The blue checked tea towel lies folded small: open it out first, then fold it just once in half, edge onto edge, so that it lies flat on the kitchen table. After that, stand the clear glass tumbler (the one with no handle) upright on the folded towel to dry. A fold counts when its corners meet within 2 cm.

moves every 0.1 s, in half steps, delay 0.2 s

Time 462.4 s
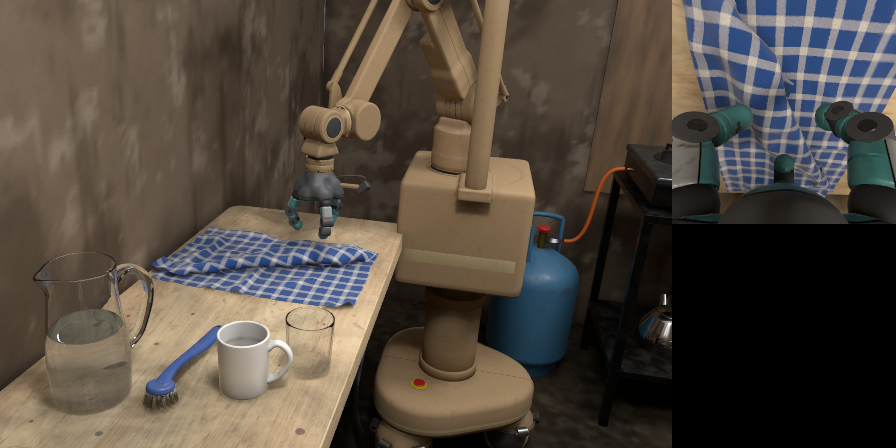C521 R494623573499600500437499422064t500458620i537521620m463521620e546500626

hold
R501504499500490500500t500498500i502501500m498501500
R503510500500482500500
R501514501500478500500
R503514503500476500500
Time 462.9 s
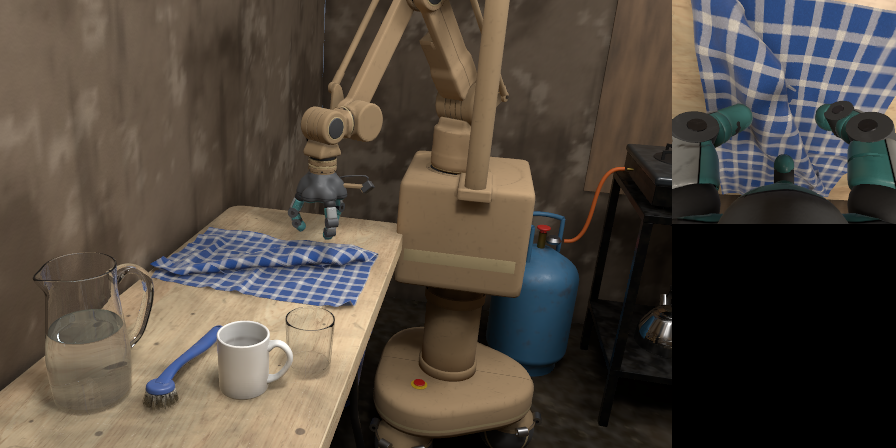C521 R496624573500600500444500417066t500456620i538522620m462522620e546500626

R503512503500476500500
R501512501500476500500
R501514501500476500500
R501514501500476500500
R503512503500476500500
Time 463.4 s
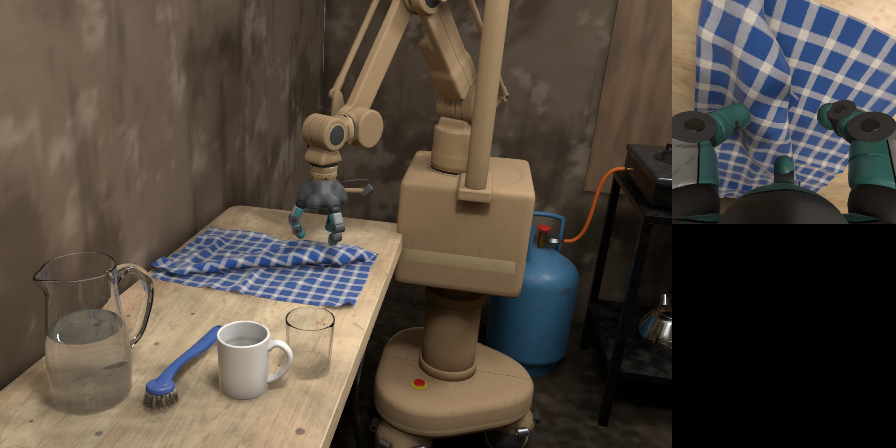C521 R496628574500600500463500407068t500456620i538522620m462522620e544502624

R503512503500476500500
R501514501500476500500
R503514500500476500500
R503514500500476500500
R501512501500476500500
